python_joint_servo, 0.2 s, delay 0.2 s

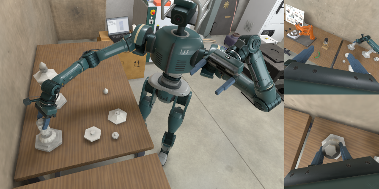R joints 67 41 -54 52 -126 70 22, 668 -446 997, 42 -13 -90, -30 -96 0, 46. L joints 85 55 -28 121 -95 90 30, 435 199 1386, 74 -45 -50, -52 -85 0, 110. Torso joints 479. Base. Camera 995 170 1770, -69 -24 -69, -41 90 10
right.servo_j([1.166, 0.717, -0.936, 0.901, -2.203, 1.222, 0.391])
right.gripper.move(0.046)
left.servo_j([1.489, 0.959, -0.491, 2.113, -1.662, 1.578, 0.531])
left.gripper.move(0.110)
torso.move(0.479)
base.move(0.000, 0.000, 0.000)

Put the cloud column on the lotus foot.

right.servo_j([1.160, 0.706, -0.938, 0.879, -2.207, 1.202, 0.387])
right.gripper.move(0.036)
left.servo_j([1.488, 0.961, -0.490, 2.115, -1.660, 1.578, 0.531])
